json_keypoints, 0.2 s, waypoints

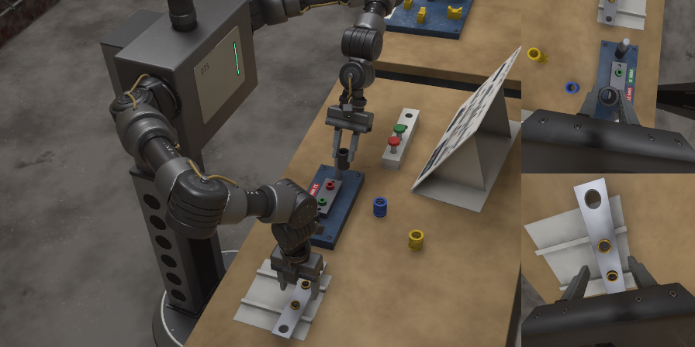R 476 -307 53, 0 0 -100, 100 5 0, 68. L 441 47 174, 0 -47 -88, -100 1 -1, 32. Base. Camera 967 -1171 1304, -41 63 -66, 88 47 -10
{"right": {"points": [475.6, -306.9, 172.7, 431.5, -309.1, 52.7, 519.9, -304.8, 52.7]}, "left": {"points": [441.1, 103.1, 280.1, 415.4, 46.8, 174.1, 467.1, 46.2, 174.5]}, "base": [0.0, 0.0, 0.000]}

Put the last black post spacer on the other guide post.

{"right": {"points": [475.5, -306.8, 172.7, 431.4, -309.1, 52.7, 519.8, -304.8, 52.7]}, "left": {"points": [412.8, 149.7, 281.5, 386.0, 94.7, 175.8, 431.6, 91.5, 175.8]}, "base": [-0.2, 0.0, 0.000]}
